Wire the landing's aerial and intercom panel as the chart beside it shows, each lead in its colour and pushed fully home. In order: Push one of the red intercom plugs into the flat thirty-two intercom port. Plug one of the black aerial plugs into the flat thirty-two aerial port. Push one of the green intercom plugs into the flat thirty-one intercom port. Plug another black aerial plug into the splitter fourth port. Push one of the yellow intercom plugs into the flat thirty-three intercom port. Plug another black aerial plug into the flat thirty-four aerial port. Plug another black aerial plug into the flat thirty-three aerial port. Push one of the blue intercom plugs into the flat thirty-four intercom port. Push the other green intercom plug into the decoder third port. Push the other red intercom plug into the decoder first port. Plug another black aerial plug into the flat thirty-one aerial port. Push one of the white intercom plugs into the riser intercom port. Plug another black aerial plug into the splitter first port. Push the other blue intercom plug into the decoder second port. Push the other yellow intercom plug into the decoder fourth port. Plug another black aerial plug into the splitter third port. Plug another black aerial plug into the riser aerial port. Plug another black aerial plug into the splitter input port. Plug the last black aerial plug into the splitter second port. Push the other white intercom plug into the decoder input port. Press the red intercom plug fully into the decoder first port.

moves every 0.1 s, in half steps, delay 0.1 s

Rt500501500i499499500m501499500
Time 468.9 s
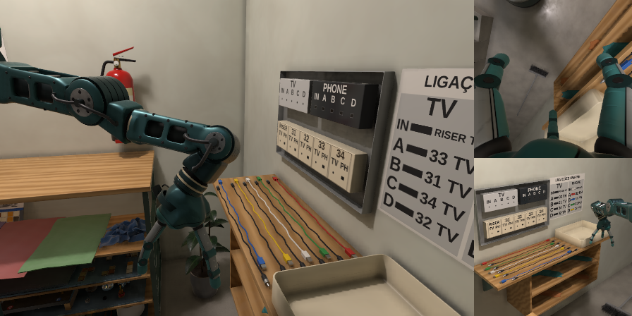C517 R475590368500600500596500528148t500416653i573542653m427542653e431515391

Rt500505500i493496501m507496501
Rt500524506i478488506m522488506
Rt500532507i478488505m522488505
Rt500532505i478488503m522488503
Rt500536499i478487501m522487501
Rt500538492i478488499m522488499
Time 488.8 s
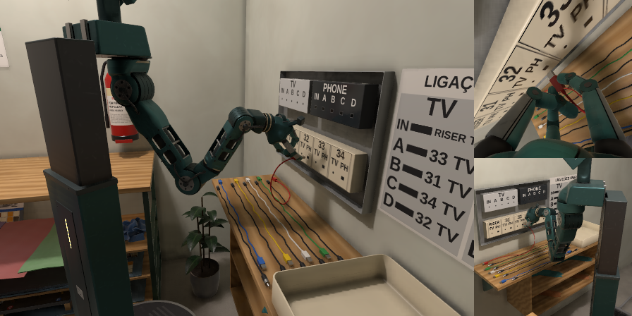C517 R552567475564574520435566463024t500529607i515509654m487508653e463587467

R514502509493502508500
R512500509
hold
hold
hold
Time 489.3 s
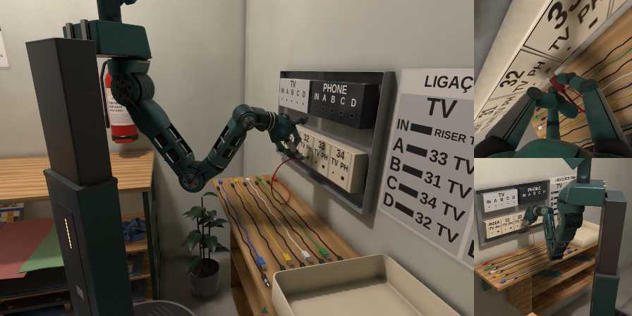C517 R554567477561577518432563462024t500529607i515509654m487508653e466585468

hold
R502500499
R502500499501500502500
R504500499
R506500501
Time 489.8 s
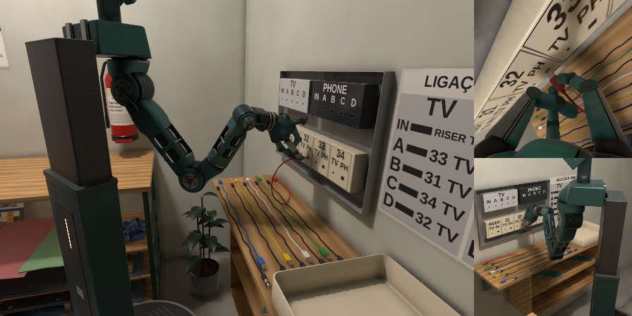C517 R554567476561577518432563462024t500529607i515509654m487508653e466585468

R507500502
R510500503
R511500502
R510498503
R506498501
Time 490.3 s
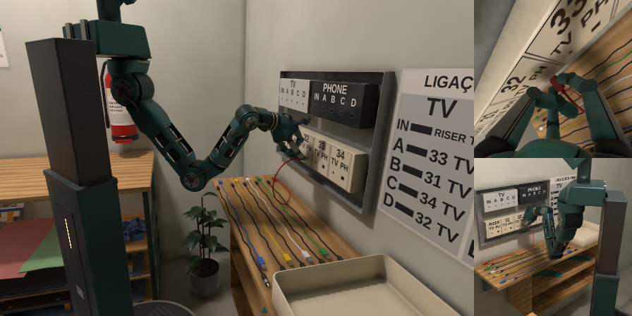C517 R556567477561577518432562462024t500529607i515508654m487507653e467584468

hold
hold
hold
hold
R506502501
R510502503
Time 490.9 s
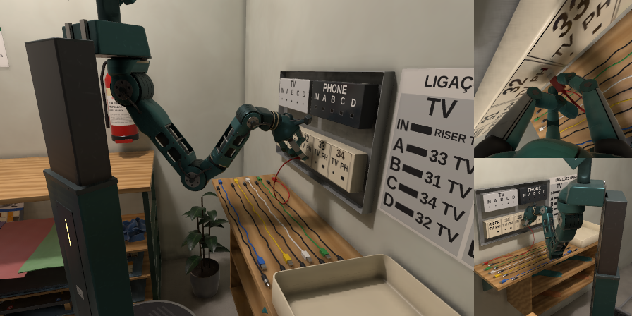C517 R557567477561577518432563462024t500529607i515508654m487507653e467584468

R512500503
R512502503
R508502504
hold
hold
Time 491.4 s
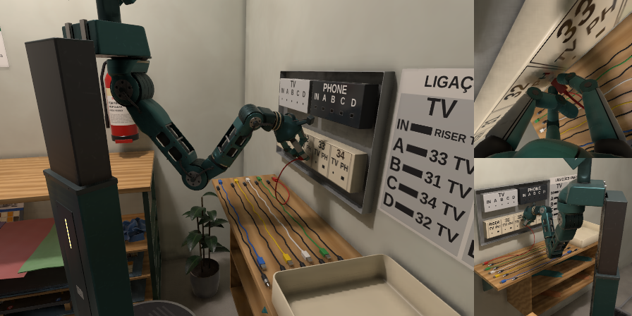C517 R559567477561577518432562462024t500529607i515508654m487507653e468583468

hold
Ri499500500m494503500
Rm491505500
Rm490506499
R501500502m494503500
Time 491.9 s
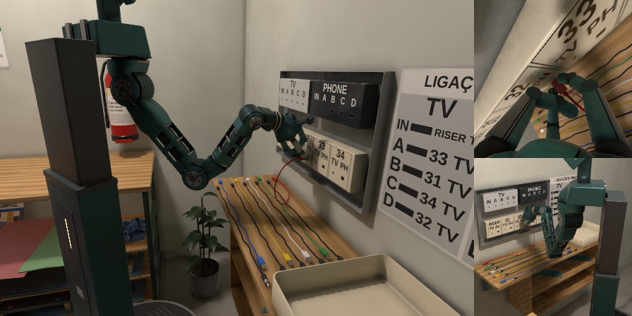C517 R559567477561577518432563462029t500529607i515509654m480511652e468583468

Ri499499499m502499500
Rm505497501
Ri498499499
Ri498499499m503498500
hold
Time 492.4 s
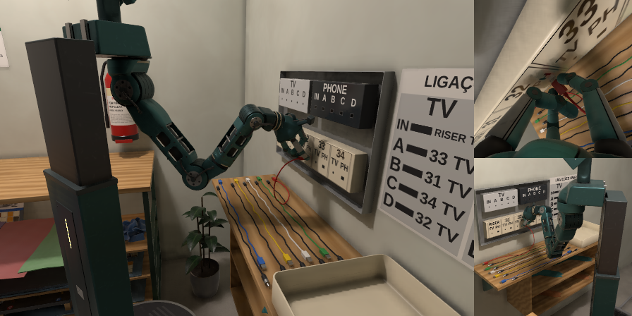C517 R559567477561577518432563462027t500529607i515508654m483510653e468583468

Ri498499499
hold
Ri498499500
R497500500
R488506497
R477510492
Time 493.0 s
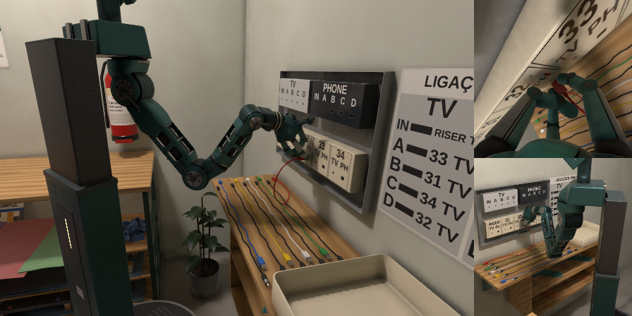C517 R559567477561577518432563462027t500529607i514508654m483510653e468584468

R468512491i499500500m501499500
R468510491m502499500
R481508494i500500499m503498500
Ri501501499m501500500
Ri502501499m499501500
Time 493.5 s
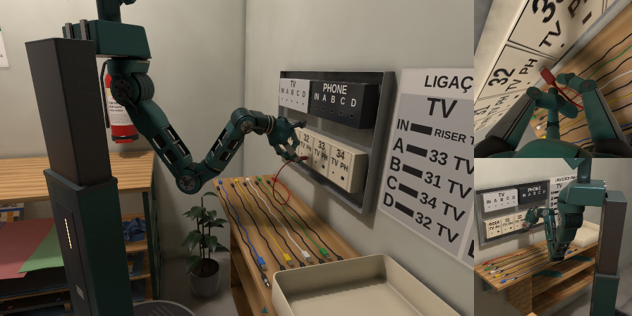C517 R552570475561577518432563462025t500529607i514508654m485508653e463587468

Ri503502500
Ri491495498m509495498
Ri482489489m518489489
Ri482489489m518489489
Ri482490488m518490488
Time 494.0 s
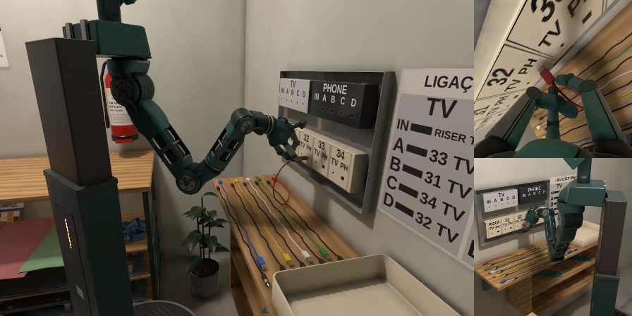C517 R552570475561577518432563462016t500529607i509505651m491505650e463587468

Ri483490487m517490487
hold
hold
hold
Rt500500498
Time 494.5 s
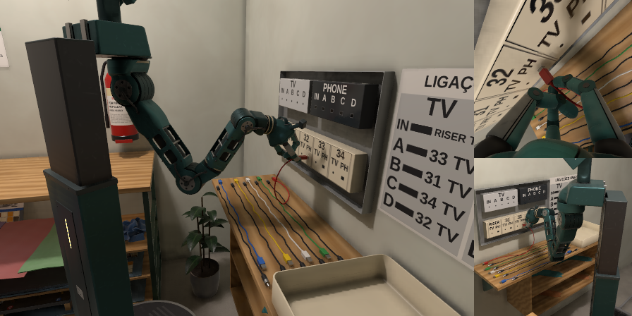C517 R553570475561577518432563462015t500529606i508505650m492505649e463587468

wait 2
R506500505
R512500509
R517500510
R521500512t500500502
R524500512
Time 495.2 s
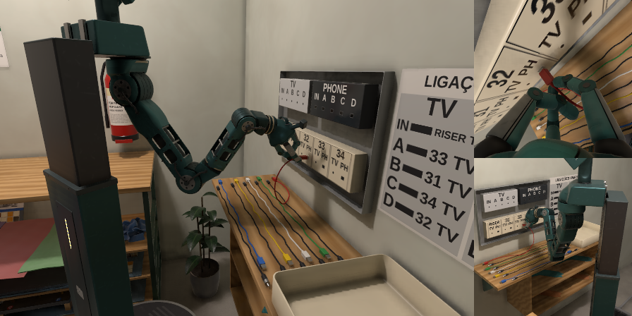C517 R553570475561578518431562463015t500529605i508505649m492505649e464586468

R524500512
R521498512
R524498512t500500498
hold
hold
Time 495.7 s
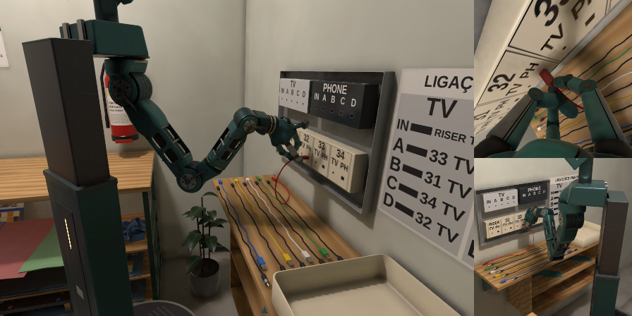C517 R554570476560578517431562463015t500529606i508505649m492505648e465585468

hold
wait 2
R516498508
R509498506
R505498504
R501498502
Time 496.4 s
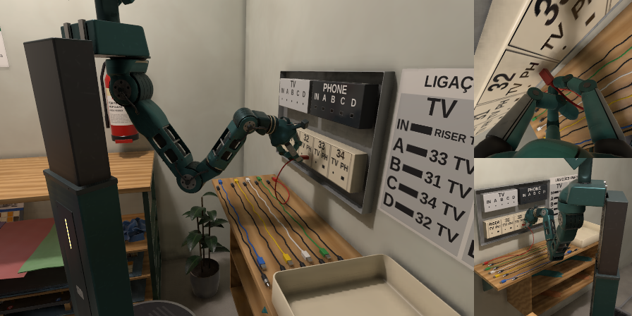C517 R554570476561578518431562463015t500529605i508505649m492505648e464586468

R501498502
R501498502t500500499
hold
Rt500500501
Ri499500497m500500497
Ri509505499m491505499
Rt500500502
